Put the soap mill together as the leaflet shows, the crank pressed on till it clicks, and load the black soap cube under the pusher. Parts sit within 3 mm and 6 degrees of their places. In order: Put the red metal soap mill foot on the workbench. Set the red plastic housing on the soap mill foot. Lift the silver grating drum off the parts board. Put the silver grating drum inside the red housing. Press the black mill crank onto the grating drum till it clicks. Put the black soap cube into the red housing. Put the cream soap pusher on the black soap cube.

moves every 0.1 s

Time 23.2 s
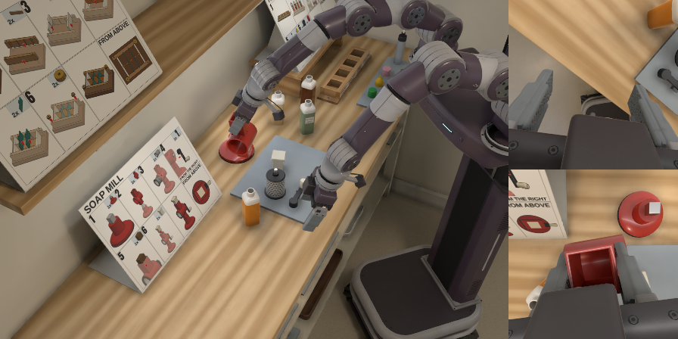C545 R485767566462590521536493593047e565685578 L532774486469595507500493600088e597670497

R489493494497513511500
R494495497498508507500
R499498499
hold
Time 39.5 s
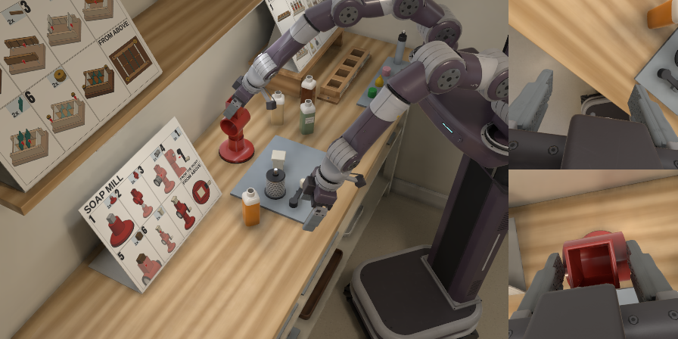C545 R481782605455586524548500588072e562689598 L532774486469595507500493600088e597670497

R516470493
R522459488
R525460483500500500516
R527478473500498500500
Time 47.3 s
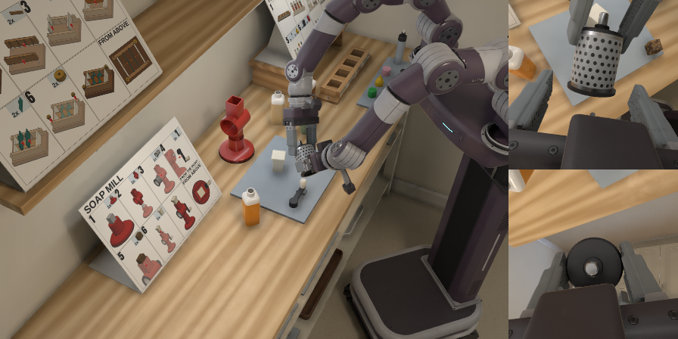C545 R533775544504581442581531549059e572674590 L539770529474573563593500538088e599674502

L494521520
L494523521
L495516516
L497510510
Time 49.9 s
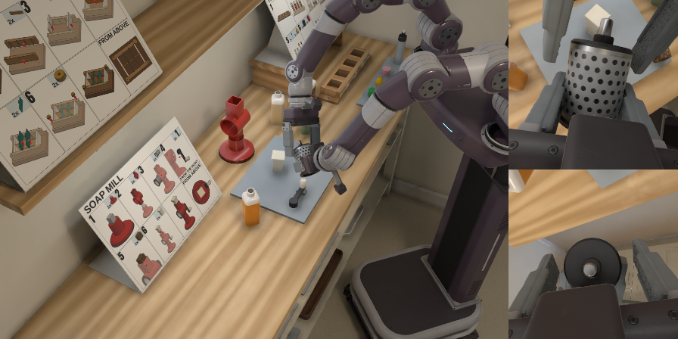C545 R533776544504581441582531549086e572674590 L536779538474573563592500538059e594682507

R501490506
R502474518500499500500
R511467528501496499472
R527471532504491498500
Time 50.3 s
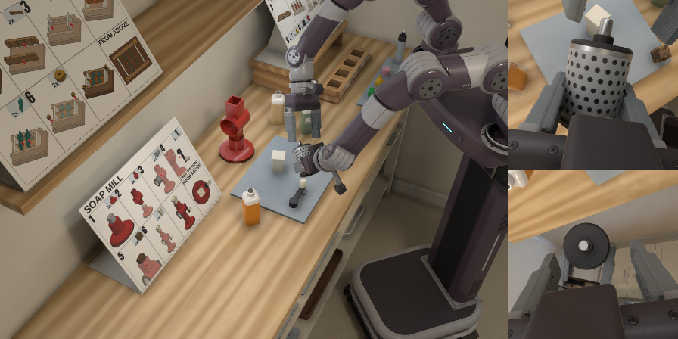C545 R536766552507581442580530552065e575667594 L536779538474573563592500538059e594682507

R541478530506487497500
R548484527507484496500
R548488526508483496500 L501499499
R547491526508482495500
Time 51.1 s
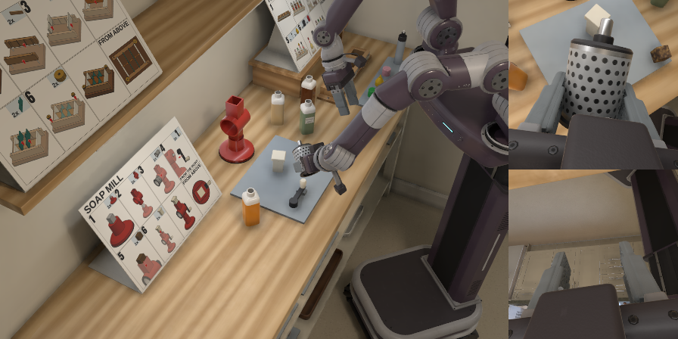C545 R569758573535588468551511586058e590652599 L536779538474573563592500538059e594683507

R534499524507482495500
R531500523507482495500
R528502522507482495500
R525503521506482495500
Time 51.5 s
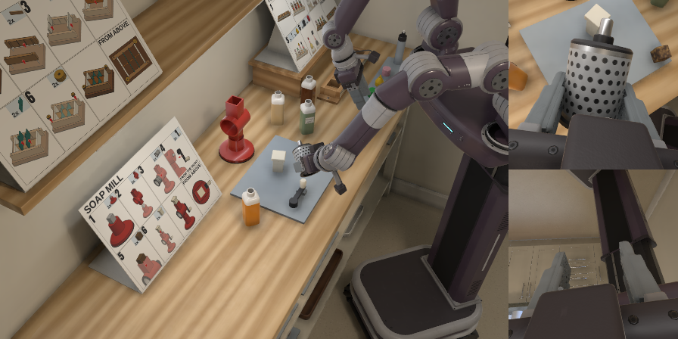C545 R581758582546588486528501596058e592650599 L536779538474573563592500538059e594683507

R522505519506481495500
R518506518506481495500
R515507518506482495500
R513507519505482496500
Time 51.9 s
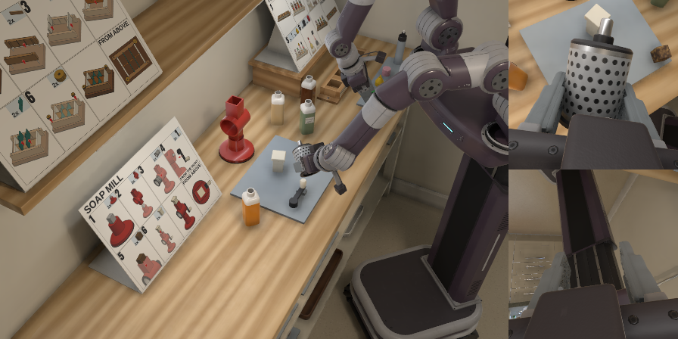C545 R589761591553584508499491600058e591652596 L536779538474573563592500538059e594683507

R513508519505482496500
R513508519505482496500
R513508518505482495500
R512508517504482495500
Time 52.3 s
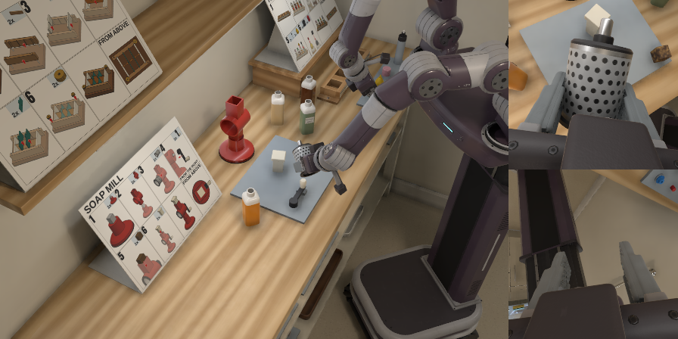C545 R594765599554579528473486595058e589655592 L536779538474573563592500538059e594682507

R511508517504482495500
R510508517504482496500
R507509516504482496500
R504511515504482496500
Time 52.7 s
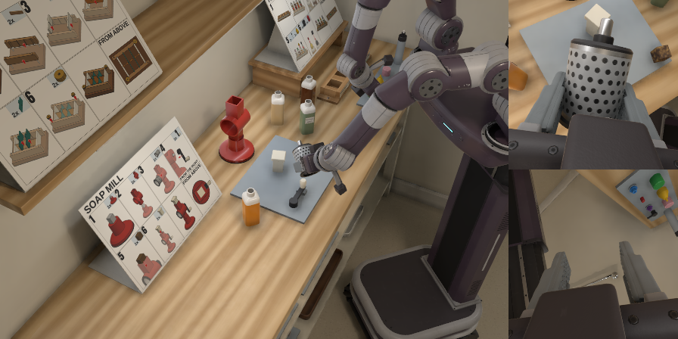C545 R597769606550574545448484584058e587659588 L536779538474573563592500538059e594682507

R501513513503482495500
R498514512503482495500
R495515511503482495500
R492517510502481495500
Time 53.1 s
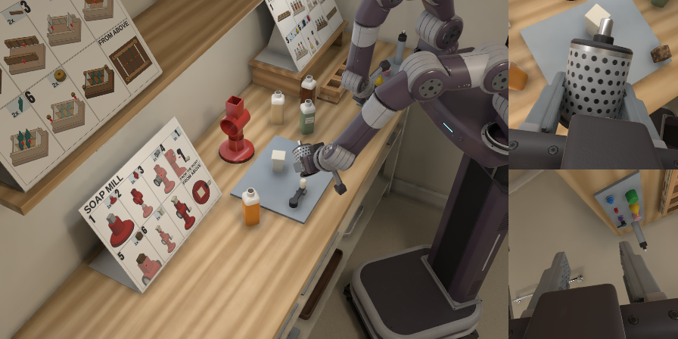C545 R595775611542568560427485567058e583667582 L536779538474573563592500538059e594682507

R489519509502481495500
R486521509502482496500
R483522508502482496500
R480524507502482495500
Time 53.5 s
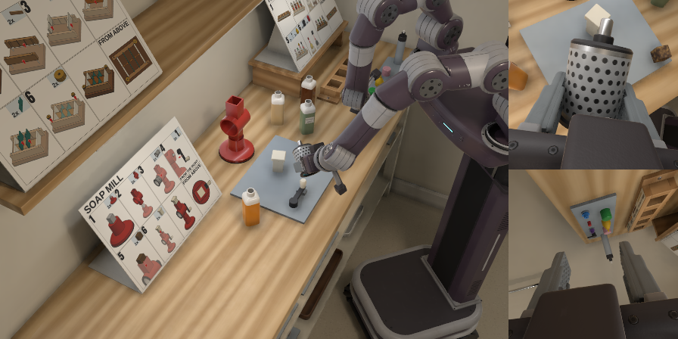C545 R588785614529563572411490545058e579678577 L536779538474573563592500538059e594682507

R477525506501482495500
R475527505501482495500
R475528505501481495500
R475528505501481495500
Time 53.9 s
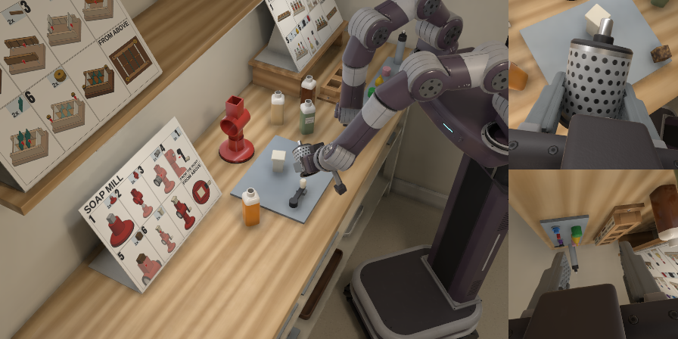C545 R578796617515559579402498521058e575691574 L536780538474573563592500538059e594682507

R480521504501485496500
R490510501
Re486500493
Re486497493
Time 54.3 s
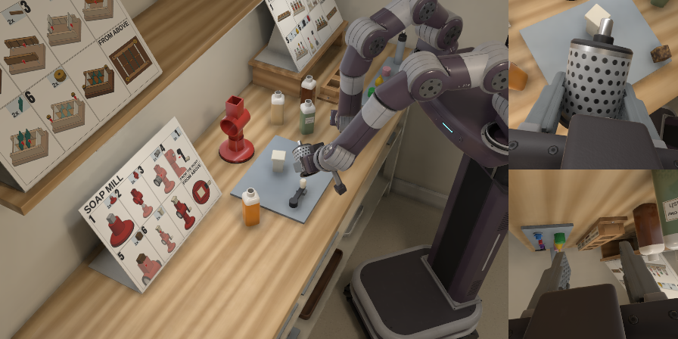C545 R574800617509558581401500511058e574698573 L536779538474573563592500538059e594682507

hold
B502502500
B506506500
R500500500 B513513499
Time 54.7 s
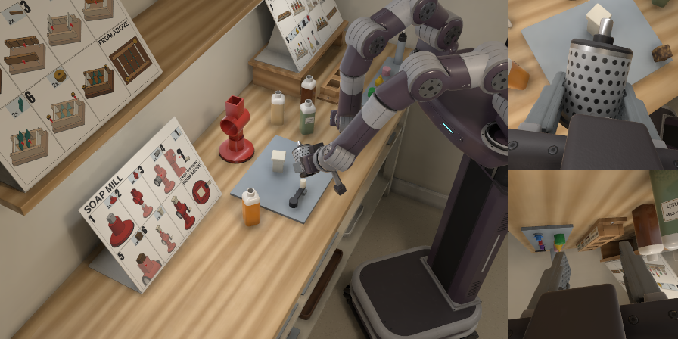C545 R573800616509559580401500511058e573698572 L535779536474573563592500538059e593683506

B520521499
R499499496500500500500 B527528499
R500498496 B534534499
B539539499
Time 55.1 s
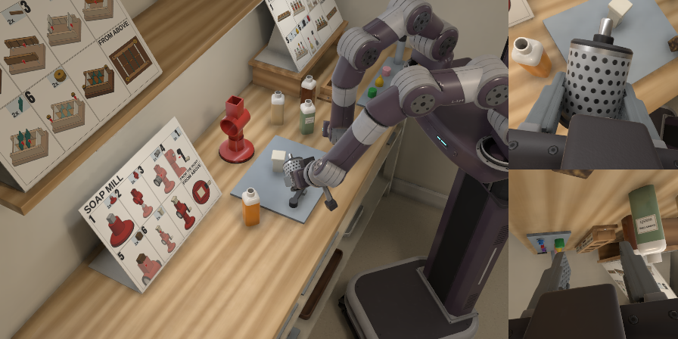C545 R566800603509559580401500511058e566698558 L529779524474573563592500538059e586683492

B542543499
B546546498
B549548498
B550550498
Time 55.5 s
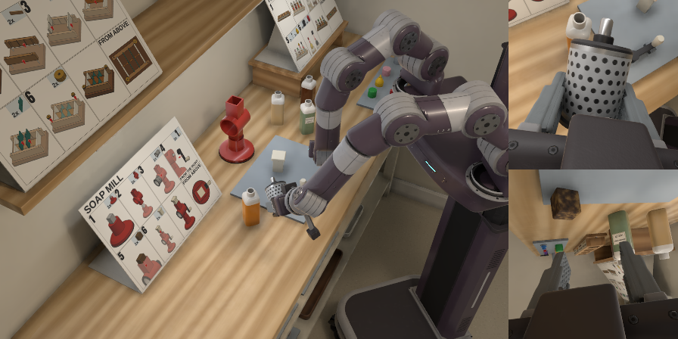C545 R552800577510559580401500512058e554698535 L514779497475573563593500537059e573683469

B550551498
B550550498
B548548498
B545546498
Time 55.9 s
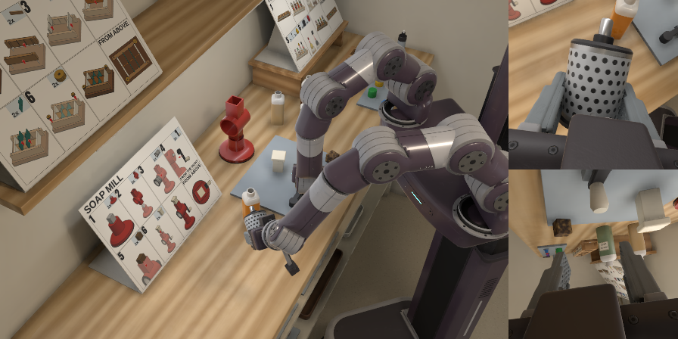C545 R539800551510559580401500512058e540697510 L500780472475573563593500537059e559682444

B541542499
B536536499
B531531499
B524524499
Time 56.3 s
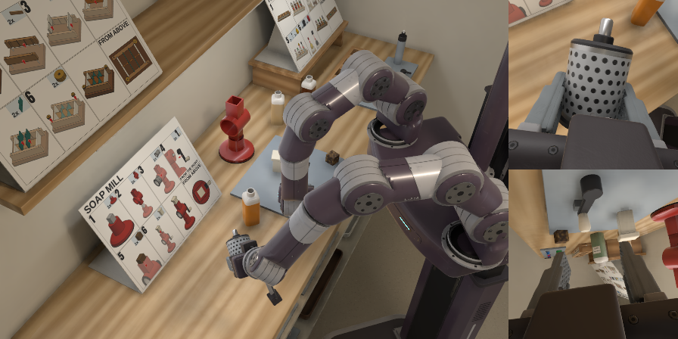C545 R529800533510559580401500513058e530697491 L490780454475573564593500537059e549682425

B517517499
B510510500
hold
hold
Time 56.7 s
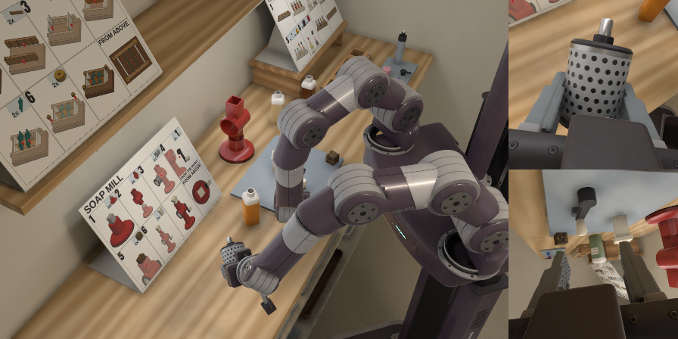C545 R527800529510559580401500513058e526697485 L488779450475573564593500537059e545682419

hold
hold
hold
hold
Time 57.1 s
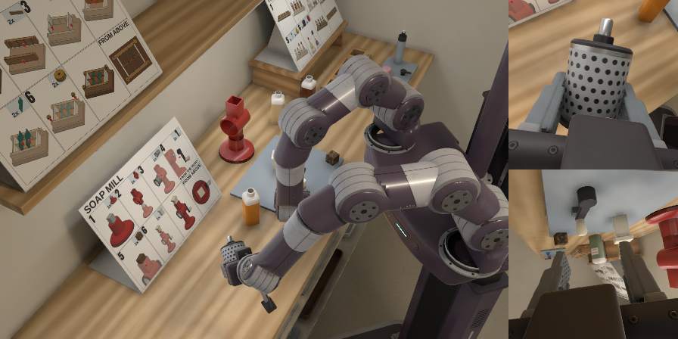C545 R527800529510559580401500513058e526697485 L488780450475573563593500537059e545682419

hold
hold
R502512506500501500500
R503524512500502500500
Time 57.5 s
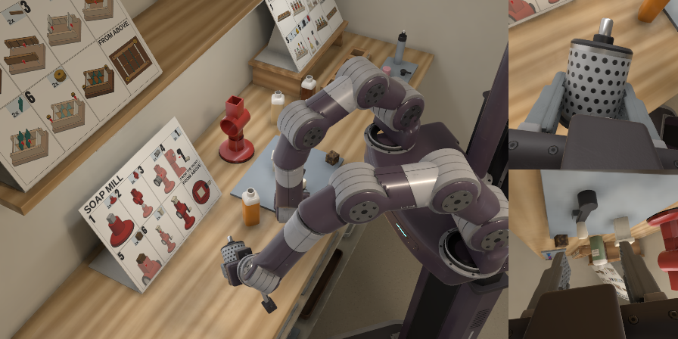C545 R527804531511559580401500514058e526699486 L488779450475573563593500537059e545682419

R503530515500503500500
R502529515500503501500
R502520512
R503510508
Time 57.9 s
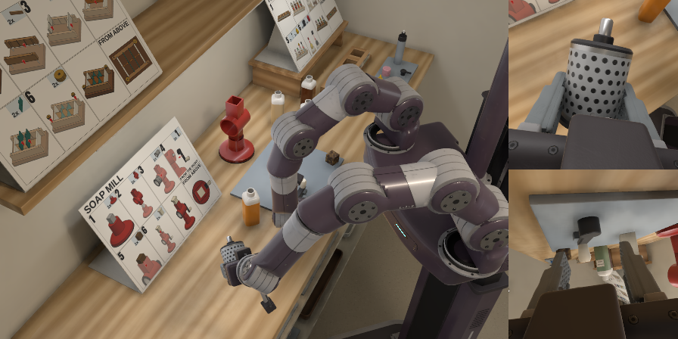C545 R527814536514558580401500517058e523711490 L488780450475573563593500537059e545682419

R503503504
hold
hold
hold
hold
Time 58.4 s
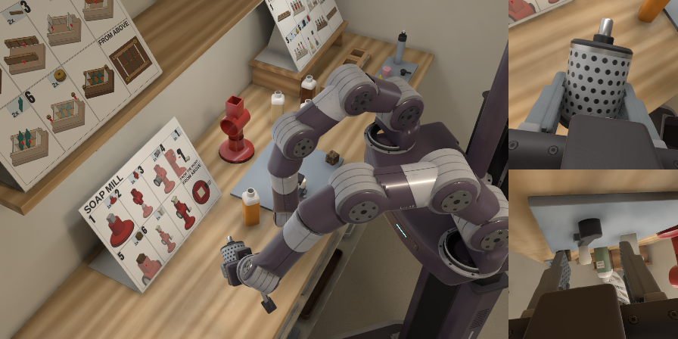C545 R528815537513559580401500517058e523712491 L488780450475573563593500537059e545682419

L501499500
R500499500
hold
hold
hold
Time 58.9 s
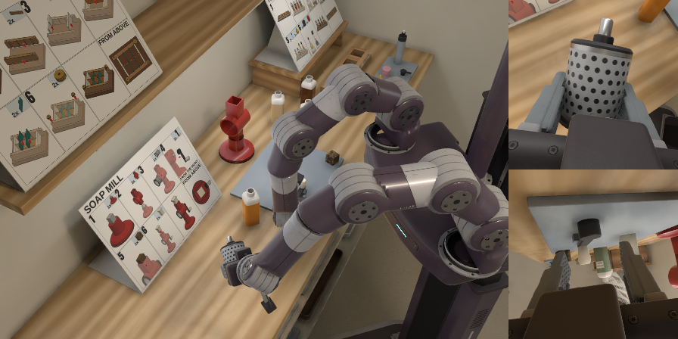C545 R528814537513559580401500517058e523711491 L488780450475573563593500537059e545682419

R502508507
R504517514
R504517514
R503511510
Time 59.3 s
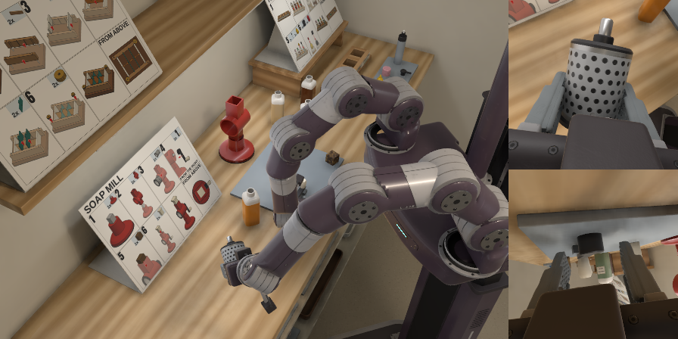C545 R528820541514559580401500517058e522717494 L488780450475573563593500537059e545682419

R503507506
R503504503
hold
hold
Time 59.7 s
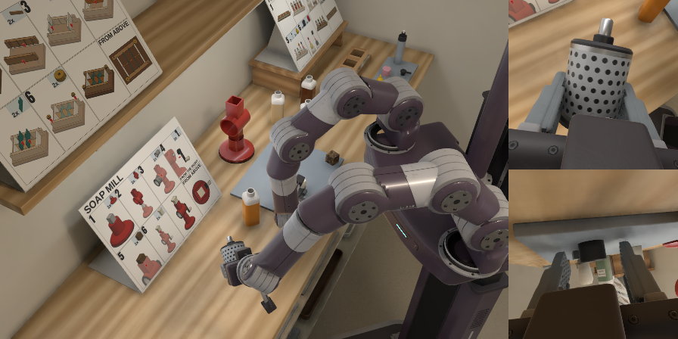C545 R529822543514559580401500517058e522719496 L488780450475573563593500537059e545682419

R501499500500500500460
R501499500500500500460
R501499500500500500460
hold
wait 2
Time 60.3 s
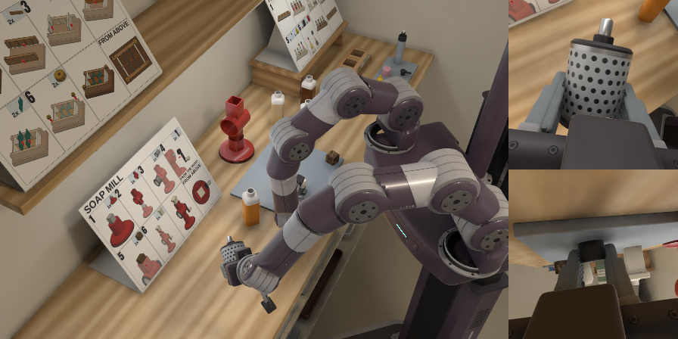C545 R529822543514559580401500517027e522719496 L488780450475573563593500537059e545682419

R501489500 L494491479496501501500
R500479499499500500500 L487483458492502502500
R498470493497501500500 L483477447490502503500
R496467484495502500500 L484478450490502503500
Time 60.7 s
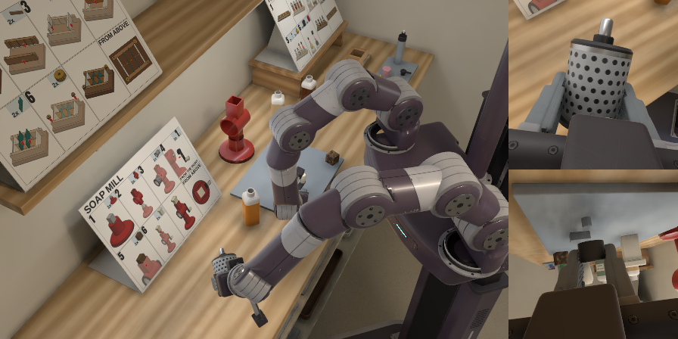C545 R528813541514562578402500517027e522710496 L482773434475579556594506534059e546679413

R491473471490503501500 L490485468
R487482461486504501500 L497494488
R485486456484504501500
R484486454483504501500
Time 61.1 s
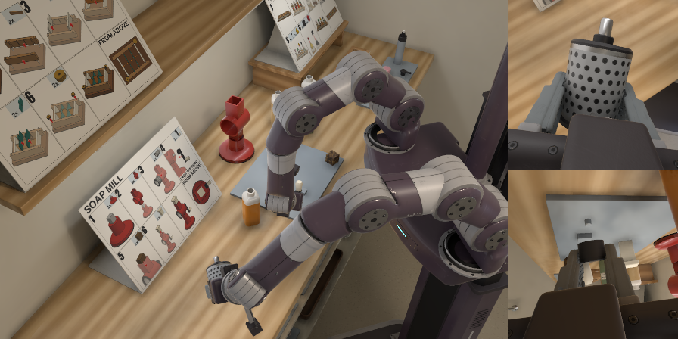C545 R523805524515576564402502521027e523695492 L481771429474581553594508533059e546678410

R484485452482504501500
R486485454483504501500
R491490471489503501500
R497496489
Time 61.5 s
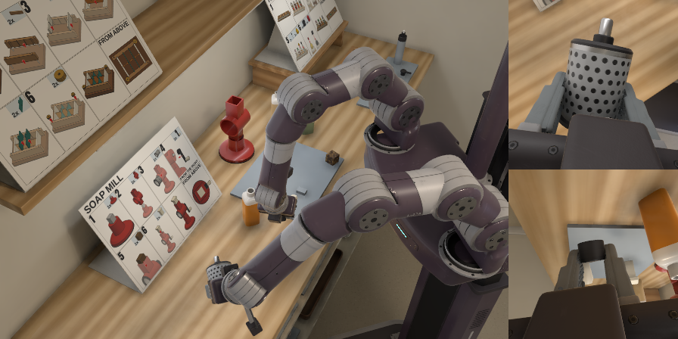C545 R518800509517586548403505525027e525684489 L481771429474581553594508533059e546678410

hold
hold
hold
B500500499
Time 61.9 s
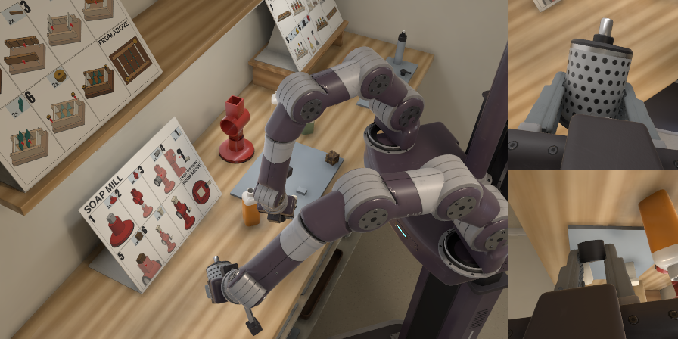C545 R518800509517586547403505525027e525684490 L481771429474581553594508533059e546678410

B497496491
R501499500 B491489477
B485482460
R502499505499500500500 L502497506 B479476446
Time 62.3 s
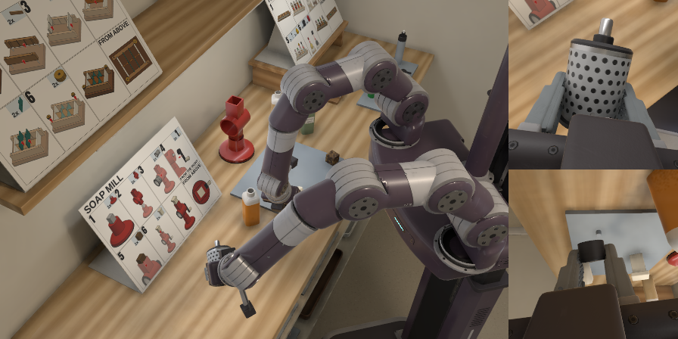C545 R523800522521586546406505533027e528684500 L480771445479580556596508525059e544678419

B475471436
B473468431
B473468429
B475471434
